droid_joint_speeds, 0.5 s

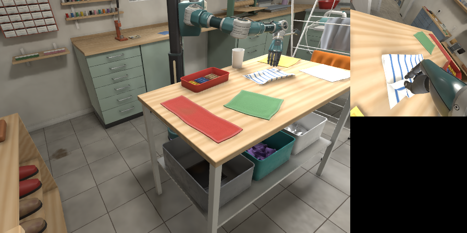R joints 80 31 -88 73 59 -114 140, 605 -232 907, 0 0 -100, -20 -98 0, 11, tips 15 43 123, 20 63 128, 4 76 126, -12 72 123, -29 89 109. Torso joints 691. Camera 283 -1646 1379, -21 82 -54, 98 21 -6

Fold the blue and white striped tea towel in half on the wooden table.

[0.13, -0.05, -0.14, -0.02, 0.15, 0.02, 0.05, 0.82, 0.000, 0.000, 0.000, 0.000, 0.000, 0.000, 0.000, 0.018, 0.000, 0.000, 0.015, 0.000, 0.002, 0.006, -0.003, 0.008]
